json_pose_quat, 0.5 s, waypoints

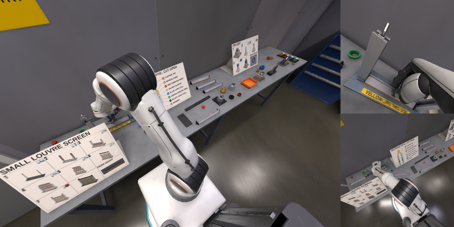R 645 176 57, -2 -1 -100, 100 -9 -2, 0, tips 21 54 177, 34 73 177, 9 75 177, -15 61 80, -31 60 72. Base. Head -34 52. Camera 3 115 778, 51 -34 -79, -56 -83 0
{"arm": {"position": [0.645, 0.176, 0.057], "rotation": [0.002, -0.737, -0.676, 0.013], "gripper": 0.000, "thumb": [0.021, 0.054, 0.177], "index": [0.034, 0.073, 0.177], "middle": [0.009, 0.075, 0.177], "ring": [-0.015, 0.061, 0.080], "little": [-0.031, 0.060, 0.072]}, "base": [0.000, 0.000, 0.000], "head": [-0.592, 0.907]}

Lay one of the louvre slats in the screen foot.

{"arm": {"position": [0.644, 0.177, 0.069], "rotation": [0.006, -0.737, -0.676, 0.016], "gripper": 0.015, "thumb": [0.021, 0.045, 0.176], "index": [0.034, 0.085, 0.177], "middle": [0.009, 0.086, 0.177], "ring": [-0.015, 0.060, 0.082], "little": [-0.030, 0.058, 0.076]}}
